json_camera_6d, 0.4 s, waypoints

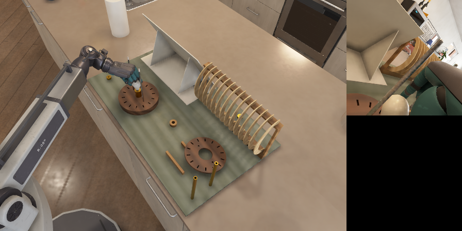R -168 -154 1190, 40 60 69, 91 -16 -39, 22, tips 14 16 122, 16 70 123, 7 36 82, -8 31 76, -18 33 67. Base. Camera 1918, 0 -60 -80
{"arm": {"position": [-0.168, -0.154, 1.190], "rotation": [0.128, -0.786, 0.604, 0.906, -0.156, -0.394], "gripper": 0.022, "thumb": [0.014, 0.016, 0.122], "index": [0.016, 0.070, 0.123], "middle": [0.007, 0.036, 0.082], "ring": [-0.008, 0.031, 0.076], "little": [-0.018, 0.033, 0.067]}, "base": [0.000, 0.000, 0.000]}

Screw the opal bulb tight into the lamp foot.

{"arm": {"position": [-0.168, -0.154, 1.191], "rotation": [0.120, -0.794, 0.596, 0.902, -0.163, -0.399], "gripper": 0.018, "thumb": [-0.005, 0.020, 0.122], "index": [0.034, 0.066, 0.123], "middle": [0.007, 0.036, 0.082], "ring": [-0.008, 0.031, 0.076], "little": [-0.018, 0.032, 0.066]}, "base": [0.000, 0.000, 0.000]}
